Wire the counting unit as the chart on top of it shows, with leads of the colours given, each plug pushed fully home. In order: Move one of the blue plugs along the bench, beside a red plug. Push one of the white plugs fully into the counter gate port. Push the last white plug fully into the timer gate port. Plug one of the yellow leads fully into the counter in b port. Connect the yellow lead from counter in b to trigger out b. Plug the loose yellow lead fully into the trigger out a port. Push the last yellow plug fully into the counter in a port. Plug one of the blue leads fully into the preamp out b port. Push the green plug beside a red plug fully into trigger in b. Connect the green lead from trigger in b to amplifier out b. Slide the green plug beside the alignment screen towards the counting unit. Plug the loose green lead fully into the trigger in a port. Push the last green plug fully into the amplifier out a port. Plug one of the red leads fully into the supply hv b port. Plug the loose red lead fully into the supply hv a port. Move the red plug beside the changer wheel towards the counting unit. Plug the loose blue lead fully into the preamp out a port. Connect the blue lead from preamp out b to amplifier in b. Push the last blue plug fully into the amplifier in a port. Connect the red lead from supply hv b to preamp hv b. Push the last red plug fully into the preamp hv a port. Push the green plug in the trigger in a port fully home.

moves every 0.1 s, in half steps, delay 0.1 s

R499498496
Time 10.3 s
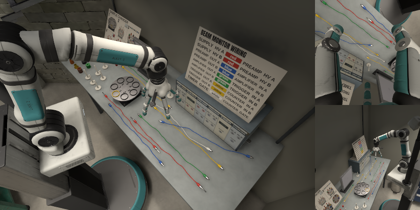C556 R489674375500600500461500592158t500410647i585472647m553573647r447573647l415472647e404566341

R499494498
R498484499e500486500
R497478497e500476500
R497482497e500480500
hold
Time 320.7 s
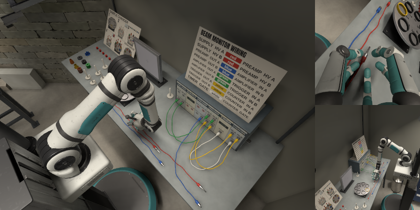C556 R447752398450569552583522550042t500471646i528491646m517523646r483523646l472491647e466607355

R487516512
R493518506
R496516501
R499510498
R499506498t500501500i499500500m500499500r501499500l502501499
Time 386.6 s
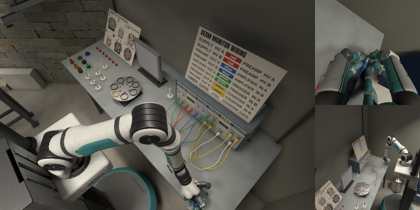C556 R532758279543570442411522461022t500481645i518494645m511515645r491517645l482492645e484615314

Rr501494499
Rt500502499i497501499m498498499r501494498l504504498
R498490499t500505498i493502496m496494496r504490495l508506495
R498478499
R498468501t500505498i493503496m496494496r504489494l509507494
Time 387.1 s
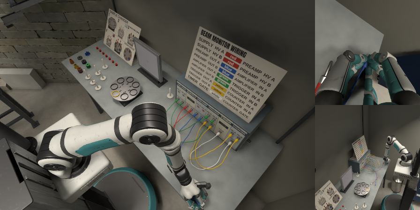C556 R532757278542570442411522461011t500487644i511496643m506509643r494515645l486491645e484614313

R498460501t500505497i493503496m496494496r503488494l509508494
R498454501r503488494l509508494
R499450504500498500500t500504498r503488494
R507452533502488499500
R515454566504476499500
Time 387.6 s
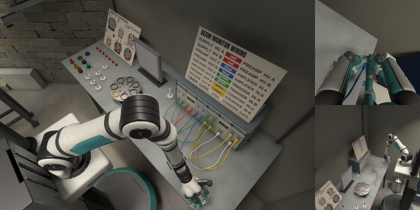C556 R533746280544570443411523459008t500489643i509496642m505508642r495515644l487492644e480605313

R502462587502468501500t500504498l509507495
R481470595503466503500
R464478593502466506500
R455484590502464508500i493503496m496494497l509508494
R451490589503464510500
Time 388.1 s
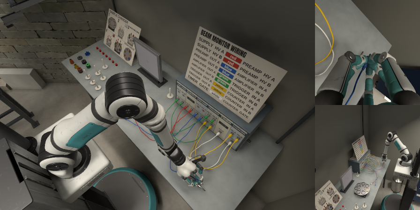C556 R530737305556573460427521435008t500489643i509496642m505508642r495515644l488491644e471594323

R448492588501466510500r503487494
R444494589501466510500i493503496
R440494588501464510500t500505498
R441494584501464510500
R442494581503464510500m496494496r504487493l510508494
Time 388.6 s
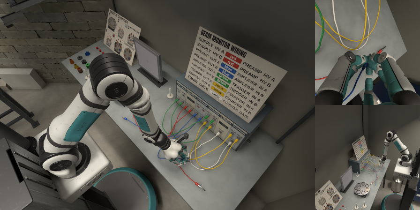C556 R515736330559578480451515414007t500489644i509496643m505507642r495515645l488492644e462587334

R446496580503462510500t500505497i492503496
R448496579503462510500
R457494581502462508500
R463492581504462505500i492503495r504486493
R475488586505464503500
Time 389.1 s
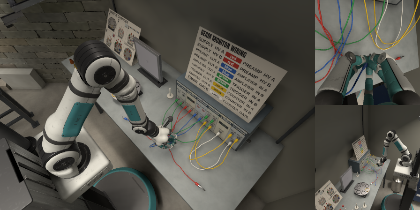C556 R502735353556583501482514403007t500489644i509496643m505507643r495515645l488492644e453583342

R486482589507464502500
R497476592508464500500
R509474595508464498500
R517472597507468496500
R524472599509472493500
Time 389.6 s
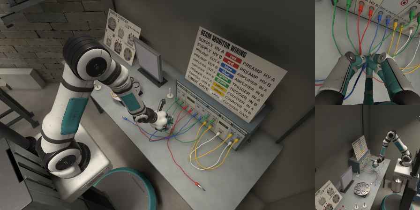C556 R500729380553582524515518403007t500489644i509496643m505507643r495515645l488492645e446580346

R527474596508474491500
R529478596508474491500
R535484594506476492500
R541492592504478493500
R542498573504482493500
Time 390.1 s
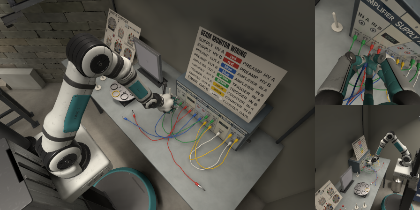C556 R508724407551576540539521410007t500489644i509496643m505507643r495514645l488492645e446583351

R534504546503488495500
R521502521501494498500
hold
hold
R499498496
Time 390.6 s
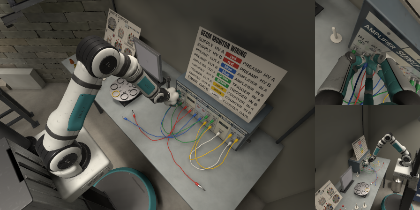C556 R515725417550574545546521414007t500489644i509496643m505507643r495514645l488492645e449588355

hold
hold
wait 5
R509500502503500497500
R517502508507502494500
R515502508505502495500
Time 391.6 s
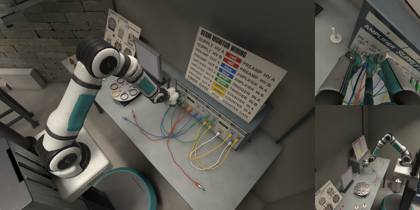C556 R515725417551573545546521414007t500489644i509496643m505507643r495514645l488492645e450589355

R508500506
R505498503
R505496503
R507494504
R510494505
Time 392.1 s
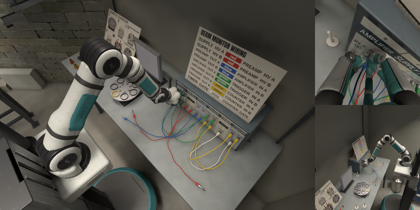C556 R518726419553571546546522414007t500489644i509496643m505507643r495515645l488492645e451591356

hold
hold
hold
hold
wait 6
R501498498511500488500i493503496r504488494l509507494
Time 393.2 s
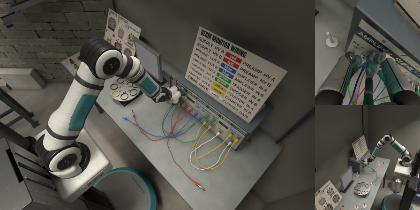C556 R518725419552572546546522414007t500489644i509497643m505507643r495514645l488492645e451591357

R498500494521500477500t500498500i501500499m501501500r500495497l502504498
R496502493522498475500t500489502i511497502m508510503r494503500l492501501
R494502493522498475500t500485503i516496504m511514504r491507502l488499502
R494502493524500474500r490507502l488500502
R494502493524500474500r490506502l489500502
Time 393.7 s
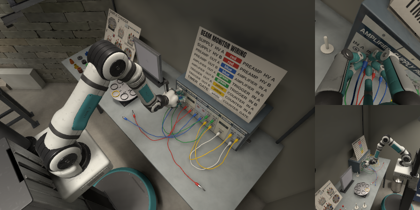C556 R518725419564551557551526418026t500478646i519494645m512516645r490519646l480491646e454596359

R496506493522500475500r494503501l495500501
R495512491521500477500i501499500r499500500l499500500
R495514491515498485500
R496514493l502500500
R498508494
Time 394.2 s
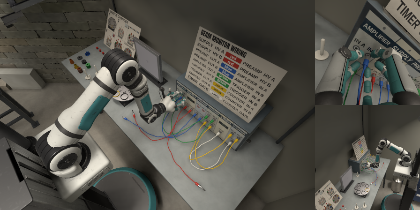C556 R517727418571529564557530424037t500474647i525492647m516521647r484522647l474492647e459608365

hold
hold
Rt500502500i498501500m499498500r502498500l502501500
Rt500506500i495502500m497496500r503496500l506502500
Rr503496500
Rt500506500i495502500m497496500r503495500l506502500
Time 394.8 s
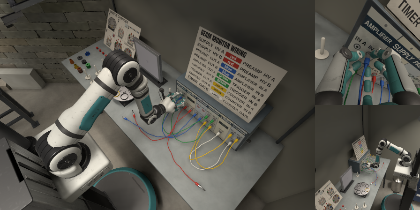C556 R517728418571529564557530424031t500477647i522493647m514519647r486519647l478492647e460610365

Rt500506500i494502500m496496500r504495500l506502500
Rt500506500i495502500m497496500r504495500l506502500
Rt500506500i494502500m496495500r504495500l506502500
Rt500506499i494502499m497495499r504495499l506502499
Rt500506500i494502500m497495500r504495500l502501499
